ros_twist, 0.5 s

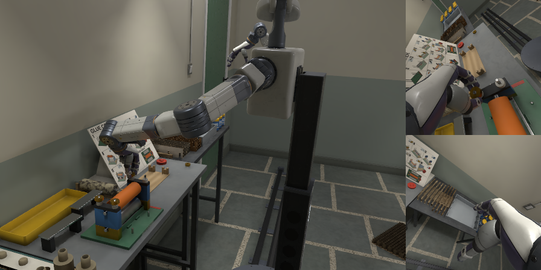R 341 -422 515, 0 0 -100, 100 0 0, 96, tips 15 -12 123, 21 106 124, 4 106 125, -13 107 122, -28 104 102. L 479 425 156, 0 -1 -100, -17 99 -1, 20, tips 16 -28 124, 25 -63 125, 6 -63 125, -10 -43 56, -22 -41 51. Base. Camera -241 1412 701, 37 -88 -30, -91 -40 4

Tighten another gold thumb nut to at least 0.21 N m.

right_twist: {linear: {x: 0.000, y: 0.000, z: 0.000}, angular: {x: 0.00, y: 0.00, z: 0.00}}
right_gripper: {position: 0.096}
right_thumb: {thumb_x: 0.000, thumb_y: 0.000, thumb_z: 0.000}
right_index: {index_x: 0.000, index_y: 0.000, index_z: 0.000}
right_middle: {middle_x: 0.000, middle_y: 0.000, middle_z: 0.000}
right_ring: {ring_x: 0.000, ring_y: 0.000, ring_z: 0.000}
right_little: {little_x: 0.000, little_y: 0.000, little_z: 0.000}
left_twist: {linear: {x: 0.000, y: 0.001, z: 0.000}, angular: {x: 0.00, y: 0.01, z: -0.09}}
left_gripper: {position: 0.005}
left_thumb: {thumb_x: 0.000, thumb_y: 0.000, thumb_z: 0.000}
left_index: {index_x: 0.000, index_y: 0.000, index_z: 0.000}
left_middle: {middle_x: 0.000, middle_y: 0.000, middle_z: 0.000}
left_ring: {ring_x: 0.000, ring_y: 0.000, ring_z: 0.000}
left_little: {little_x: 0.000, little_y: 0.000, little_z: 0.000}
cmd_vel: {linear: {x: 0.000, y: 0.000}, angular: {z: 0.000}}
